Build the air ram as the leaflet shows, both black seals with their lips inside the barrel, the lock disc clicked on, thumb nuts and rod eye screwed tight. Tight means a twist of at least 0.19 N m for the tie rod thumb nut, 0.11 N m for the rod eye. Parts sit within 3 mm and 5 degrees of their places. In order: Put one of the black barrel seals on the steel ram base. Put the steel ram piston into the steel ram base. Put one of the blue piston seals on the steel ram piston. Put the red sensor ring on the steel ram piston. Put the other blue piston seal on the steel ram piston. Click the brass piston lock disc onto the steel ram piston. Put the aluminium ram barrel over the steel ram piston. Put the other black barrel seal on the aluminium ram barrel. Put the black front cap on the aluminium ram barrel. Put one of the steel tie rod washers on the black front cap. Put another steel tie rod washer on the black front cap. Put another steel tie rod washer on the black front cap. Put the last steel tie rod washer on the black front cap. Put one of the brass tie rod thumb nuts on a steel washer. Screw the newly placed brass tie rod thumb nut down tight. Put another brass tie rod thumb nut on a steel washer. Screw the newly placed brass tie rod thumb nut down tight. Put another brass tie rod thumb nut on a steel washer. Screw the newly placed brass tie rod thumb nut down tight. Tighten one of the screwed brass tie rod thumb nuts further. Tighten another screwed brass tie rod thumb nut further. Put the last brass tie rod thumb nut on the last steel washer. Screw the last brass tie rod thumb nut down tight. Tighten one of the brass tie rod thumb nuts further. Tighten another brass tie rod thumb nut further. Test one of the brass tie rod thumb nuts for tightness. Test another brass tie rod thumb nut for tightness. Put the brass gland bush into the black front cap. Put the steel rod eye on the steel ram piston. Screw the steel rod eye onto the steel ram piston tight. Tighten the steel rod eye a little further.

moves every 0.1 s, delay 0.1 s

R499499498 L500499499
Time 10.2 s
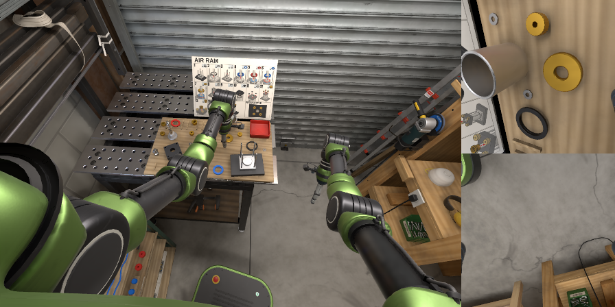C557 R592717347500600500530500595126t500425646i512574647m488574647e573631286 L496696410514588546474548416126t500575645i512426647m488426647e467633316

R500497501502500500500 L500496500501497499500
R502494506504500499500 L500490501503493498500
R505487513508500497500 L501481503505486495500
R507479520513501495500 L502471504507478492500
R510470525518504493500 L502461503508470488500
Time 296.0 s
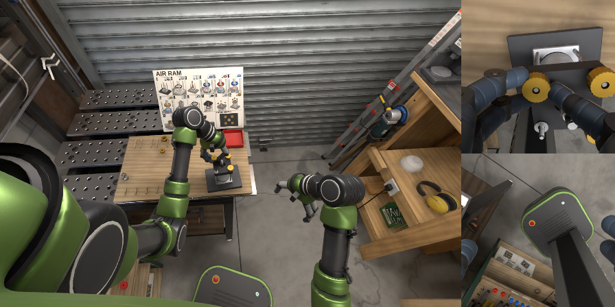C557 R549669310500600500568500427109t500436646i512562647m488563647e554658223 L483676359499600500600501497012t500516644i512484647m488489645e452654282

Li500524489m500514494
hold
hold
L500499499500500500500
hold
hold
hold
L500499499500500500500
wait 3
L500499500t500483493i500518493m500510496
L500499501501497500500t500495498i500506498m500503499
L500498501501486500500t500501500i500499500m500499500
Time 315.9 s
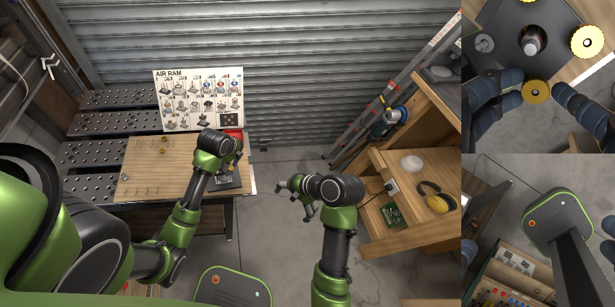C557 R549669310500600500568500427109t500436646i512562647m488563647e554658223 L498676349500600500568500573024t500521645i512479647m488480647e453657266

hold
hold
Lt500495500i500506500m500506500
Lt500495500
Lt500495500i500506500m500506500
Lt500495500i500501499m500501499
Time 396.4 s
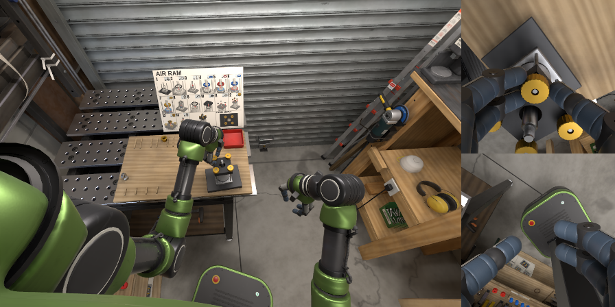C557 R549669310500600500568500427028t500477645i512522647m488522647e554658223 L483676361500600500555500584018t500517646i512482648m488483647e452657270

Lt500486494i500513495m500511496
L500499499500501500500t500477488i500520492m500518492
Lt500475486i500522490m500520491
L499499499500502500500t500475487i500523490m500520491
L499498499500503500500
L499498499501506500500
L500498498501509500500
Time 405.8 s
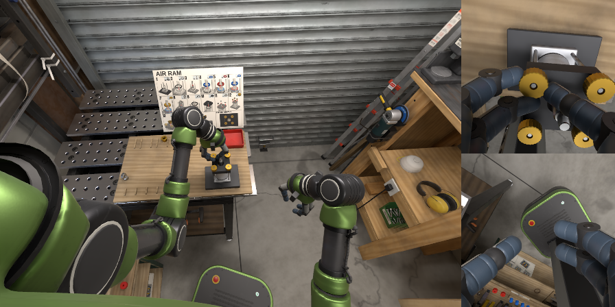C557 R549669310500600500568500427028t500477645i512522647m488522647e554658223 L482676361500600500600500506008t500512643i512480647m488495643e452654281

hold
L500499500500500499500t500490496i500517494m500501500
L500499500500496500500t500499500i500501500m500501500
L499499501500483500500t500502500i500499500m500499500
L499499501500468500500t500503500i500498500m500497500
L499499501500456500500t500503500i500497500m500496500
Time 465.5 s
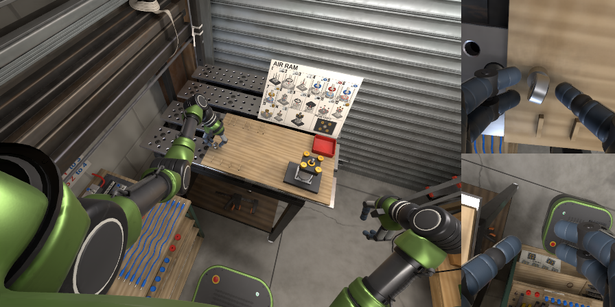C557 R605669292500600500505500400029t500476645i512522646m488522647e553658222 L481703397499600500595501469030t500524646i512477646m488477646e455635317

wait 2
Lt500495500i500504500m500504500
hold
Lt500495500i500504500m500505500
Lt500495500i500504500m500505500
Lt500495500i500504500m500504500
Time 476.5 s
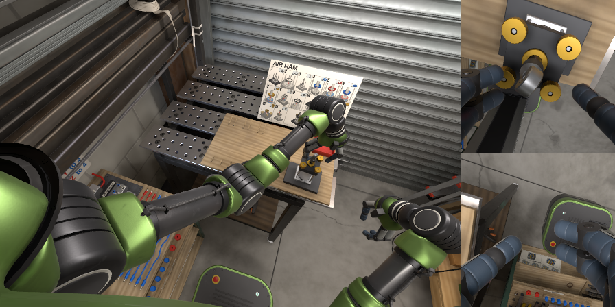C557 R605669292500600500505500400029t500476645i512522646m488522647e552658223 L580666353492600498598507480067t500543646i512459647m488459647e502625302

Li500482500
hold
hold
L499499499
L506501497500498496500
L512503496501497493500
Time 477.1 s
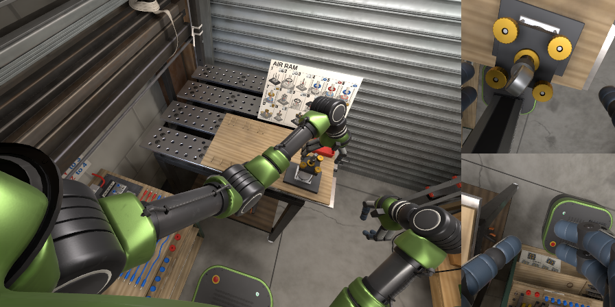C557 R605669292500600500505500400029t500476645i512522646m488522647e552658223 L582666353494600499598506481109t500564646i512438647m488438647e502625302

L512510496
L508515496
L504513489
L504507482
L509502483
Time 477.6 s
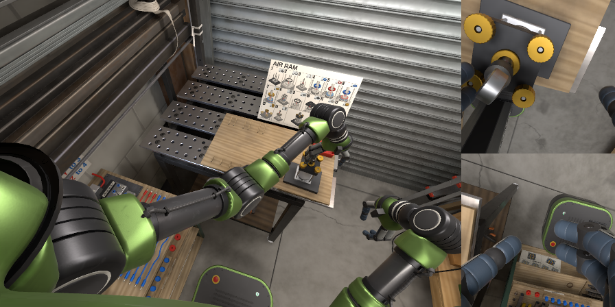C557 R605669292500600500505500400029t500476645i512522646m488522647e552658223 L586671351499600499599501483109t500564645i512438647m488437647e502627300

L513500489
L512499501
L507499509
L504499516
L503498519
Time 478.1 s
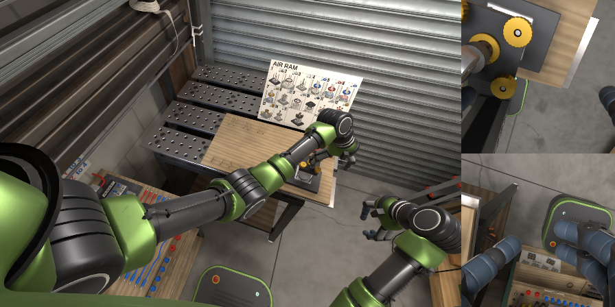C557 R605669292500600500505500400029t500476645i512522646m488522647e552658223 L591672348499600499599501483111t500564645i512434646m488437647e505625300

L504498521i500507502
L504498520i500509503
L505499519i500510503
L506498519i500507502m500504501
L505497518i500501500m500508502
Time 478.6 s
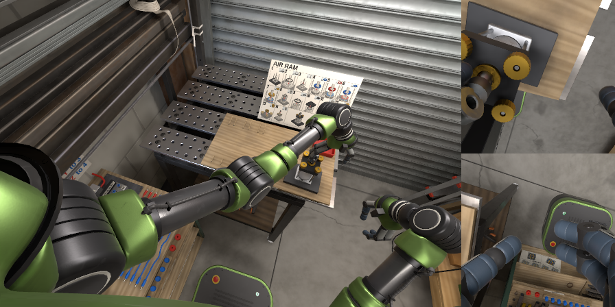C557 R605669292500600500505500400029t500476645i512522646m488522647e553658223 L592672356499600499599501484113t500564645i512438647m488431645e508618305

L501497514i500498499m500511502
L490498506i500497499m500509502
L479499496m500504501
L477499482m500499500
L481499471m500497500
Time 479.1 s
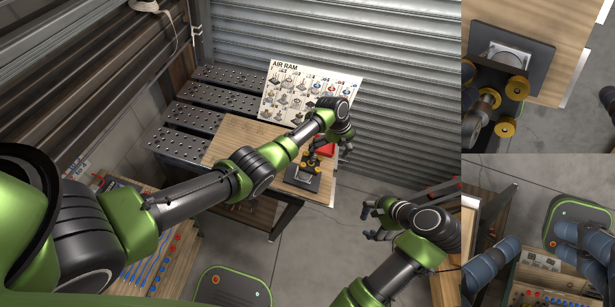C557 R604669292500600500505500400029t500476645i512522646m488522647e552658222 L591671360500600499599500483108t500564645i512438647m488440647e507615307

L490499463
L496500463
L506500473
L512499485
L512499500
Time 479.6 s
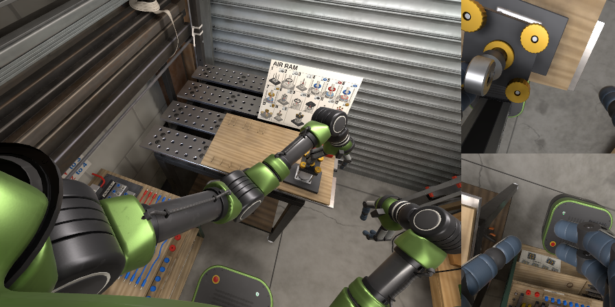C557 R605669292500600500505500400029t500476645i512522646m488522647e552658223 L588672348500600500599500483109t500564645i512437647m488437647e502628299

L507499510
L504499516
L503498519i500504501
L503498519i500507502
L503498519i500509503
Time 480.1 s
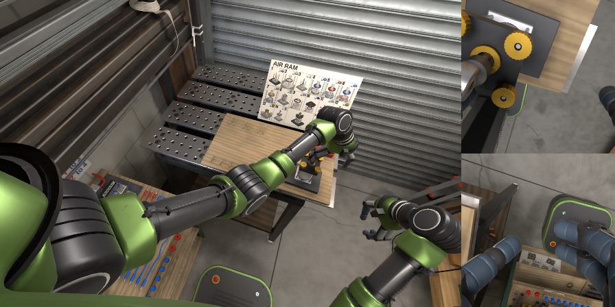C557 R605669292500600500505500400029t500476645i512522646m488522647e553658223 L591672351499600499599501484113t500564645i512431645m488437647e506623302

L504499519i500508502
L506498520501500499500i500506501
L506498518i500501500m500508502
L502499514i500498500m500511503
L491499505m500511502
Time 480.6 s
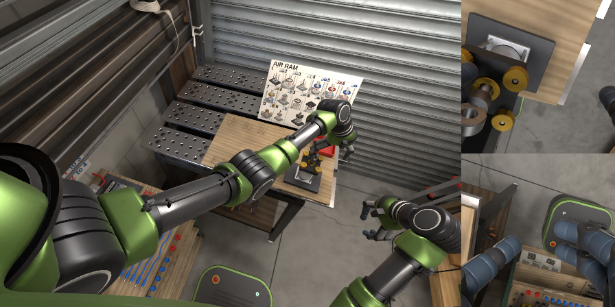C557 R605669292500600500505500400029t500476645i512522646m488522647e553658223 L594671360500600500599500484111t500564645i512440647m488432645e510613308

L480499496i500498499m500505501
L477499482m500499500
L481498473m500497500
L489499476
hold
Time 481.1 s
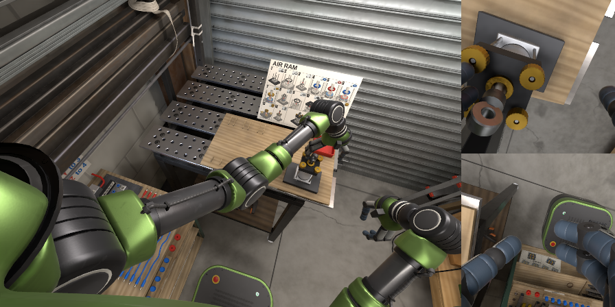C557 R604669292500600500505500400029t500476645i512522646m488522647e552658222 L588671356500600500599500484109t500564645i512438646m488438647e504623303

hold
hold
hold
hold
L498498486
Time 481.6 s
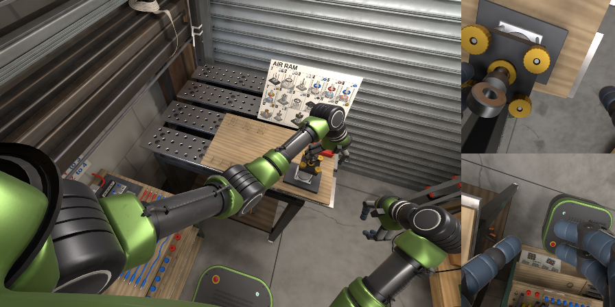C557 R605669292500600500505500400029t500476645i512522646m488522647e552658223 L587672353500600500599500484109t500564645i512437646m488438647e502625301

L499498475
L506499475
L512499485
L512499500
L508499510
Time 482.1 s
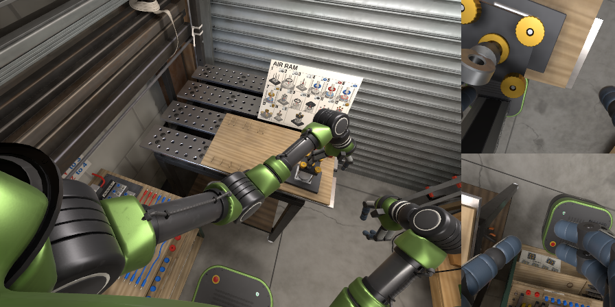C557 R605669292500600500505500400029t500476645i512522646m488522647e552658223 L589671347500600500599500484109t500564645i512437646m488438647e503628298

L504499517
L503499519i500502501
L503498521i500506502
L503498520i500509503
L504498519i500509503
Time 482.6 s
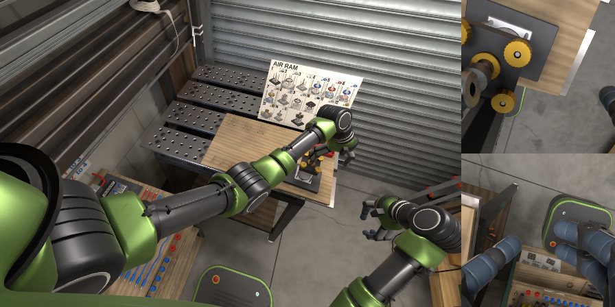C557 R605669292500600500505500400029t500476645i512522646m488522647e553658223 L592672353500600500599500484112t500564645i512432645m488437647e507621303

L506498519i500505501
L506498518i500500499m500508502
L501498514i500498499m500510502
L490499505m500508501
L479499496m500502500
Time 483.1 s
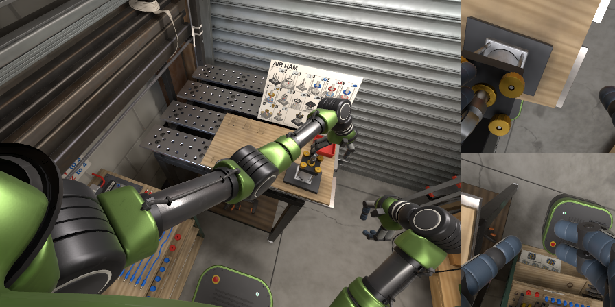C557 R605669292500600500505500400029t500476645i512522646m488522647e552658223 L594672360500600499599500484109t500564645i512439647m488437647e510612308

L477499482i500499500m500499500
L481498471m500498500
L490499463m500498500
L497499464
L506500473
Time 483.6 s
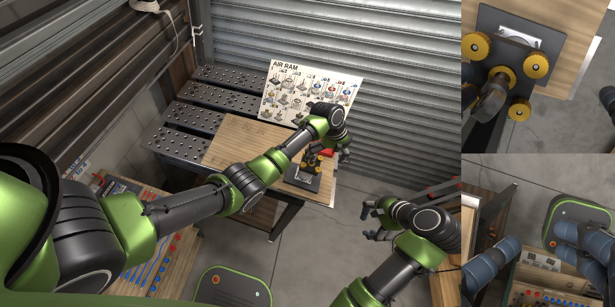C557 R605669292500600500505500400029t500476645i512522646m488522647e552658223 L587671353500600500599500484109t500564645i512437647m488438647e503625301

L512499485
L511499500
L507499510
L503499516
L503499519i500503501
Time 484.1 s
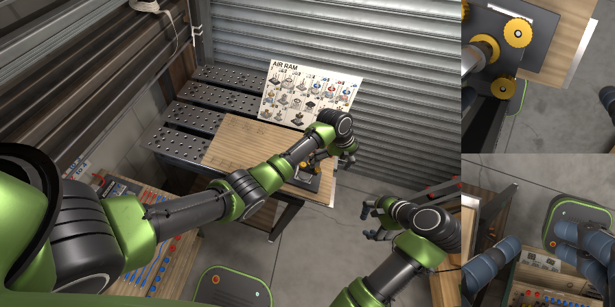C557 R605669292500600500505500400029t500476645i512522646m488522647e552658223 L591672349499600500599500484112t500564645i512433645m488437647e505624300

L504498520i500507502
L504499520i500509502
L505499519i500509502
L506498519i500507502
L505497518i500500501m500508502
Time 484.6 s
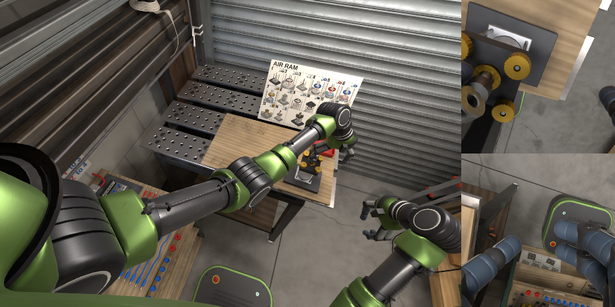C557 R605669292500600500505500400029t500476645i512522646m488522647e552658223 L593672357499600499599500485112t500564645i512439647m488430645e508616306

L501497514i500498500m500510503
L490499506i500497499m500509502
L480499496m500504501
L477499482m500499500
L482499471m500497499
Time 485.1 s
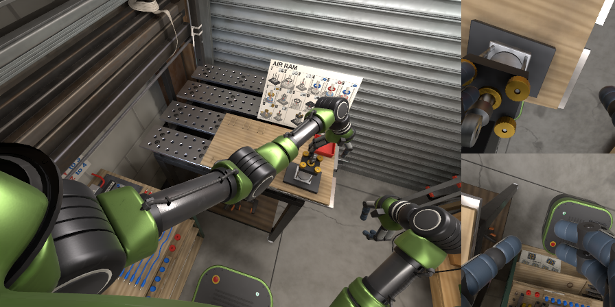C557 R604669292500600500505500400029t500476645i512522646m488522647e552658222 L591672361500600500599500484108t500564645i512438647m488440647e507616307

L490499464
L496499464
L506499473
L512500485
L512499500
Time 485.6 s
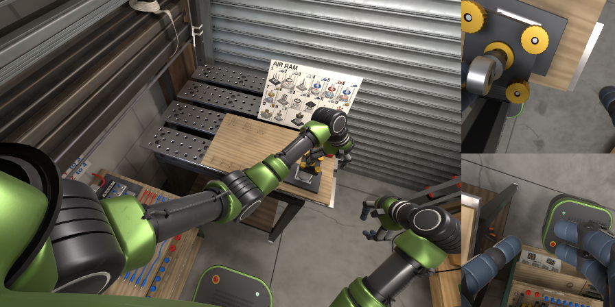C557 R605669292500600500505500400029t500476645i512522646m488522647e552658223 L588671348500600500599500484110t500564645i512437646m488437646e502628299

L507499510
L504499516
L503499518i500504501
L503498519i500507502
L503498519i500509502
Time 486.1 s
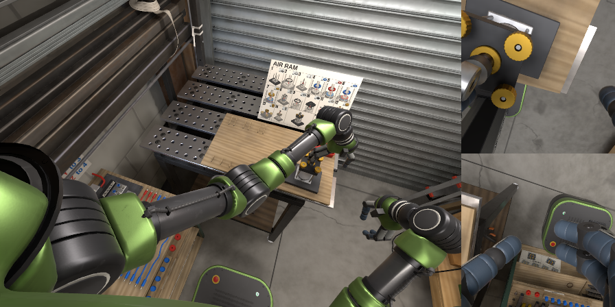C557 R605669292500600500505500400029t500476645i512522646m488522647e553658223 L592672352500600500599500484113t500564645i512431645m488437646e507621303

L504498519i500509502
L506498520i500507502
L506498518i500500501m500508503
L502498514i500497499m500511503
L491499505i500497499m500511503
